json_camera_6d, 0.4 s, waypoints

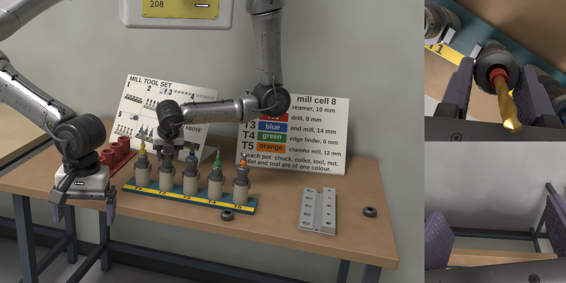R -259 150 905, -6 93 37, -100 -5 -4, 94. L -146 43 1445, -11 69 72, 99 0 15, 42. Base. Camera 736, 6 -92 -38
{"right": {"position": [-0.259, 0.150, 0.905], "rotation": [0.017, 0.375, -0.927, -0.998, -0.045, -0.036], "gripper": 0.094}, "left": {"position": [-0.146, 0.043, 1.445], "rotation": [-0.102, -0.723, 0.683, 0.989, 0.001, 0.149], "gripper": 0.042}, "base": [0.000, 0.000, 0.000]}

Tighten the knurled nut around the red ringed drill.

{"right": {"position": [-0.259, 0.150, 0.905], "rotation": [0.017, 0.375, -0.927, -0.998, -0.046, -0.036], "gripper": 0.094}, "left": {"position": [-0.156, 0.042, 1.446], "rotation": [0.665, -0.585, 0.465, 0.713, 0.309, -0.630], "gripper": 0.033}, "base": [0.000, 0.000, 0.001]}
